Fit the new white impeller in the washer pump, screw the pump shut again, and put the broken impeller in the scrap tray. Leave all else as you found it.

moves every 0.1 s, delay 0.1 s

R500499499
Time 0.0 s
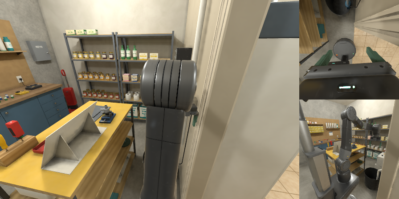C526 R548603388500600500600500494110e510517308 E504525

E509510
R499500499 E530535
E556567
E576591
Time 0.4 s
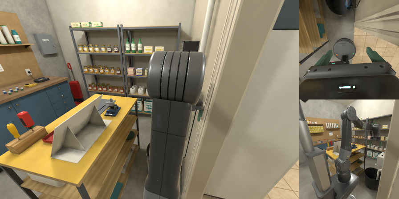C530 R559601385500600500599500487110e515515308 E508529

E581597
E568581
E543551
hold
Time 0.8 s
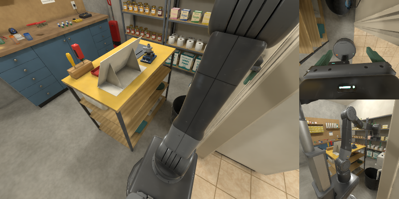C552 R605593362500600500590500456110e539508303 E526551

hold
hold
hold
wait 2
R500498491501504499475
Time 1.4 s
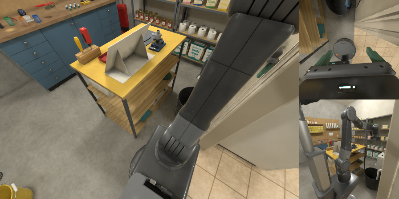C555 R611592358500600500588500452110e543507302 E529554

R500497481502508499500
R500495471503512498500
R500494465503515497500
R500494461503516497500
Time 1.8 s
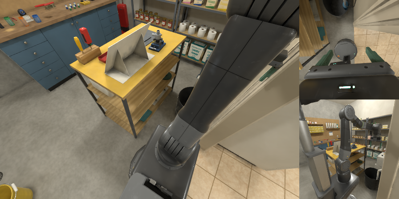C556 R611591351502600503582500443095e539505297 E529554

R501494461503517497500
R501494461503517497500
R501494461503517496500
R501494461502517496500
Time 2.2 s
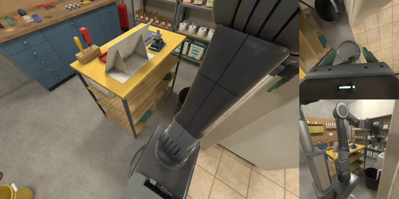C555 R612589334507599507565500424085e530504287 E529554

R501494461502517496500
R501494461501517496500
R501494461501516496500
R502494464501515496500
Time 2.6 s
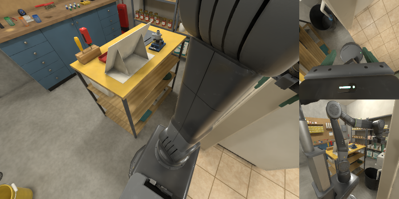C555 R613586317515599508542500409085e521504280 E529554

R501495468501514497500
R501497477500510498500
R501498486499506498500
R500499494499503499500
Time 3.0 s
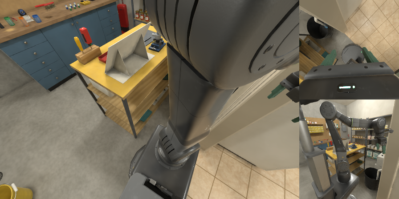C555 R614584303521598506524501403085e514505278 E529554

hold
R500500500
hold
hold
B496505498
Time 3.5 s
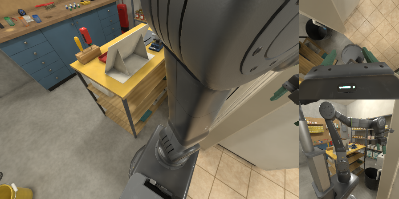C555 R614584301522597505521500402085e513505278 E529554

B490512495
B484521492
B477530489
B472537486
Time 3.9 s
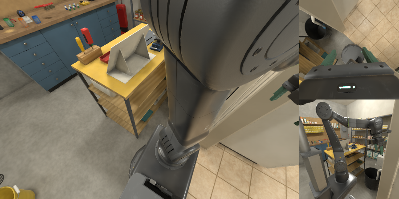C555 R613584301522597505521500402085e514505278 E529554

B468542483
B464547482
B461550481
B461552480
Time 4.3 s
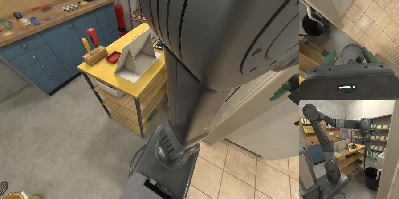C555 R613584301522597505521500402085e516505279 E529554

B461552480
B462550480
B464546482
B468542484
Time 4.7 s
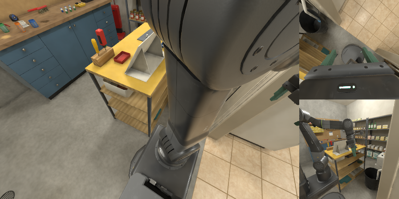C555 R614584301522597505521500402085e517505279 E529554

B473536486
B478529488
B483521492
B490512495
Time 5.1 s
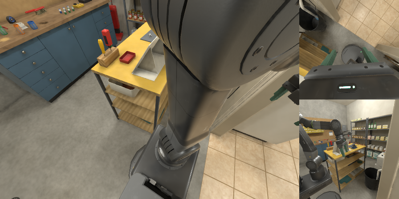C555 R614584301522597505521500402085e515505278 E529554

B497505498
B499503499
B498506498
B496511496
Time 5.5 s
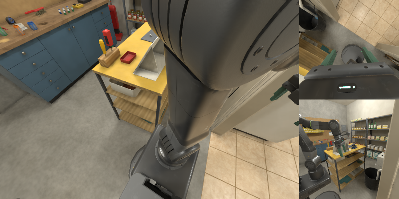C555 R614584301522597505521500402085e513505278 E529554

B495515495
B493519493
B492523491
B491527490
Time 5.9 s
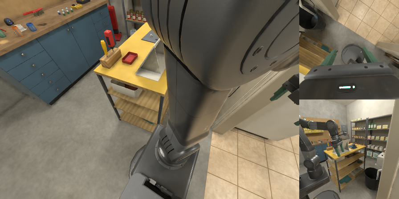C555 R614584301522597505521500402085e514505278 E529554

B490531489
B488535488
B487538487
B486541485
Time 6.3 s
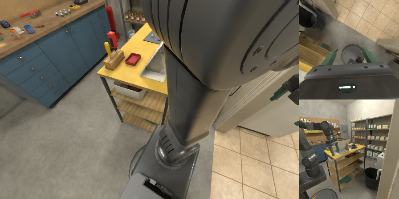C555 R614584301522597505521500402085e515505278 E529554

B485545483
B484548483
B483551482
B482554480
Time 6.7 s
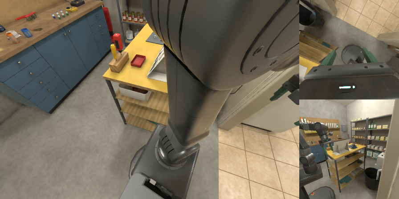C555 R614584301522597505521500402085e516505278 E529554

B481556479
B480558479
B480561479
B479563478
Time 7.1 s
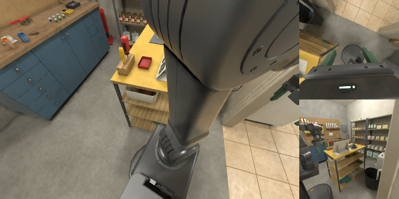C555 R614584301522597505521500402085e517505278 E529554

B479565476
B478567476
B478568476
B477568475
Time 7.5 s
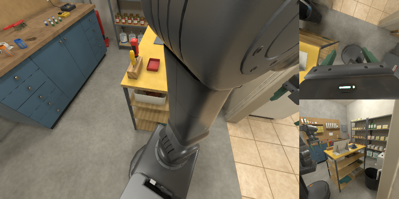C555 R614584301522597505521500402085e517505278 E529554

B477569475
B477570475
B477571475
B477571474
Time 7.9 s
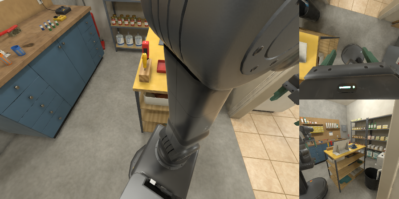C555 R614584301522597505521500402085e517505278 E529554

B477570474
B477569475
B477569476
B478569476
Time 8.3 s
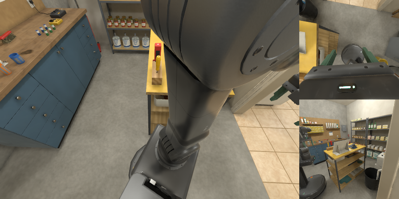C555 R614584301522597505521500402085e517505278 E529554

B478567476
B478565476
B479564477
B480562478
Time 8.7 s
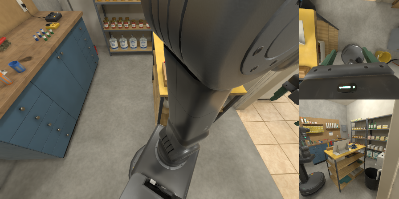C555 R614584301522597505521500402085e517505278 E529554

B480560478
B481558479
B481556480
B482553481
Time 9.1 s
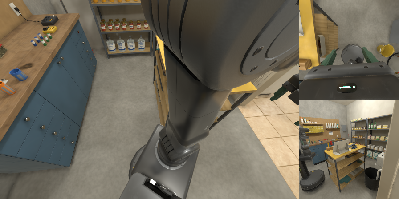C555 R614584301522597505521500402085e517505278 E529554

B483549482
B485546483
B486543484
B486540486
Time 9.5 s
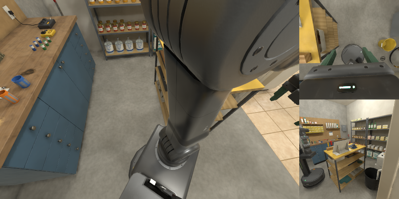C555 R614584301522597505521500402085e516505278 E529554

B487537487
B489533488
B490529489
B491525491
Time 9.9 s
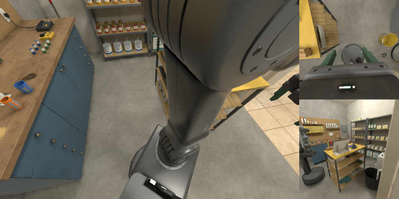C555 R614584301522597505521500402085e515505278 E529554

B493521493
B494517494
B495513495
B497509497
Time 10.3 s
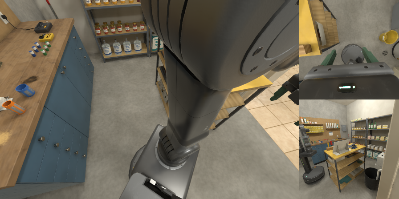C555 R614584301522597505521500402085e514505278 E529554

B499505498
hold
hold
hold
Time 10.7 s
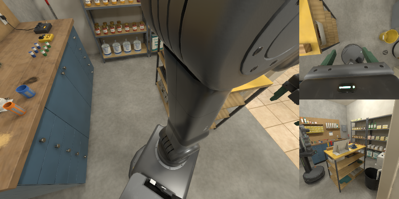C555 R614584301522597505521500402085e513505278 E529554

hold
hold
B501502499
B503506497
B505511494
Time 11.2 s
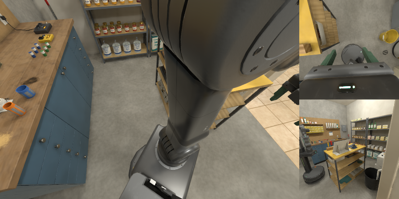C555 R614584301522597505521500402085e513505278 E529554

B507515492
B509519490
B511523487
B513528485
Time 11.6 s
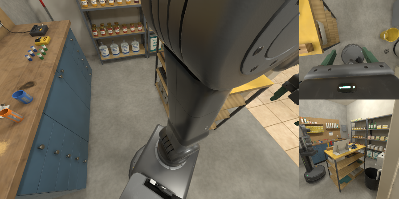C555 R614584301522597505521500402085e514505277 E529554

B515532483
B517536481
B518539479
B520542477
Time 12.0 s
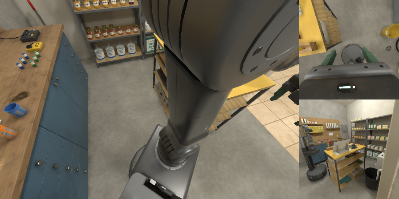C555 R614584301522597505521500402085e515505276 E529554

B522546475
B524549473
B525552472
B527555471
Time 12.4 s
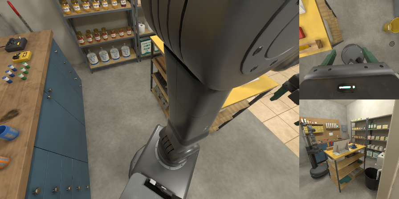C555 R614584301522597505521500402085e515505276 E529554

B528557469
B529559468
B530561467
B531562466
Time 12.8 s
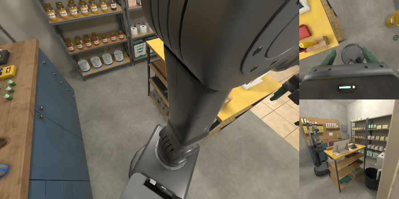C555 R614584301522597505521500402085e515505275 E529554

B532564465
B532565465
B532565464
B532566464
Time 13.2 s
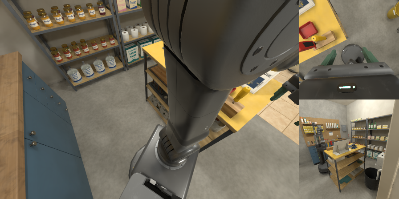C555 R614584301522597505521500402085e516505275 E529554

B533566464
B533566464
B532565464
B532564465
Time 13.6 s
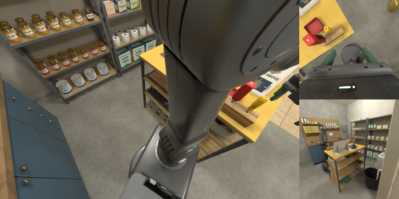C555 R614584301522597505521500402085e516505275 E529554

B531563466
B530562466
B530561467
B529559468
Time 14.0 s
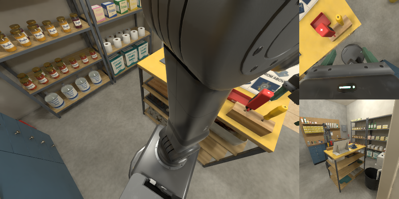C555 R614584301522597505521500402085e516505275 E529554

B527556470
B526554471
B525551472
B524548474
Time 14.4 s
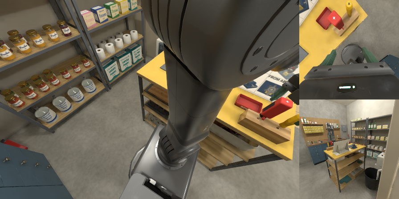C555 R614584301522597505521500402085e515505276 E529554

B522545476
B520542477
B518539479
B516535481
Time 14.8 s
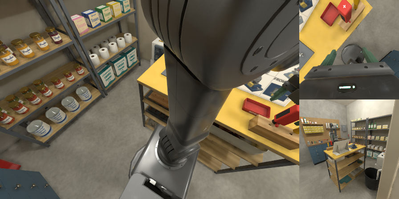C555 R614584301522597505521500402085e515505276 E529554

B514530483
B513526486
B511523488
B509519490
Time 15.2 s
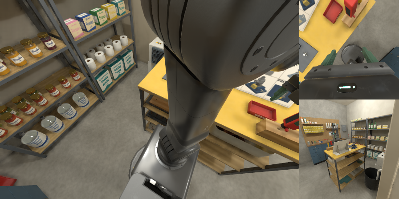C555 R614584301522597505521500402085e514505277 E529554

B506514493
B504509495
B502504497
hold
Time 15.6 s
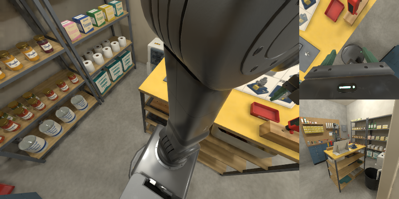C555 R614584301522597505521500402085e514505278 E529554

hold
hold
hold
R505501503500504499500
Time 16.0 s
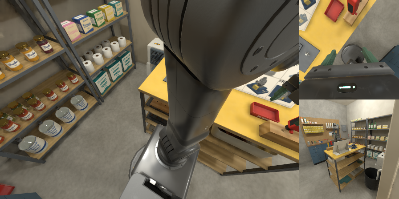C555 R614584301522597505521500402085e513505278 E529554

R512501506500508498500
R519502509500511497500
R523503510501515496500
R525504511501517495500
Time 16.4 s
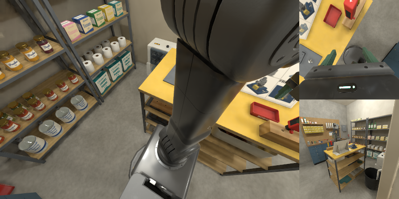C555 R620585304526597501507500400085e517504280 E529554

R525503510500516495500
R525503510499516495500
R525503511499517495500
R525503511499517495500
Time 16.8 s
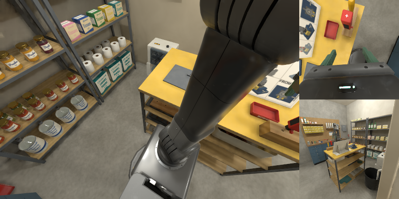C555 R631586308532595494481500402085e527504284 E529554

R524503510499516496500
R522503509499515496500
R519503507499513496500
R514502505499509497500
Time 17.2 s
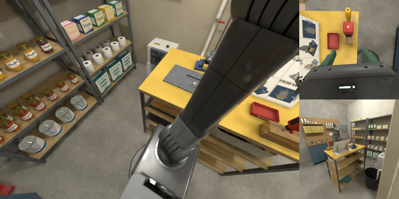C555 R642588312535592484458500409085e538505291 E529554

R508500504499506498500
hold
R500500500
R499500499
